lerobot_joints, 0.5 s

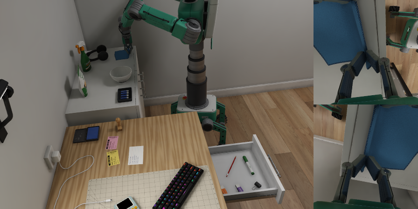R joints 114 10 39 86 -54 -50 -56, 555 -140 350, 0 1 -100, 96 29 0, 3. L joints 113 -14 40 72 -41 -52 -16, 526 -45 350, 0 0 -100, -96 -29 0, 3. Torso joints 281. Base. Camera -90 1898 1351, 18 -78 -60, -98 -16 -9
{"right_j1.pos": 114.4, "right_j2.pos": 10.2, "right_j3.pos": 38.5, "right_j4.pos": 86.0, "right_j5.pos": -54.2, "right_j6.pos": -50.0, "right_j7.pos": -55.5, "right_grip.pos": 2, "left_j1.pos": 112.8, "left_j2.pos": -13.6, "left_j3.pos": 40.1, "left_j4.pos": 71.8, "left_j5.pos": -41.5, "left_j6.pos": -52.1, "left_j7.pos": -15.7, "left_grip.pos": 2, "t1.pos": 281.1, "forward.pos": 0.0, "left.pos": 0.0, "turn_left.pos": 0.0}

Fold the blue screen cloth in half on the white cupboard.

{"right_j1.pos": 112.7, "right_j2.pos": 8.0, "right_j3.pos": 41.4, "right_j4.pos": 74.7, "right_j5.pos": -50.3, "right_j6.pos": -57.4, "right_j7.pos": -61.9, "right_grip.pos": 2, "left_j1.pos": 111.2, "left_j2.pos": -12.5, "left_j3.pos": 41.0, "left_j4.pos": 62.3, "left_j5.pos": -39.8, "left_j6.pos": -59.4, "left_j7.pos": -22.8, "left_grip.pos": 1, "t1.pos": 281.2, "forward.pos": 0.1, "left.pos": -0.1, "turn_left.pos": 0.0}
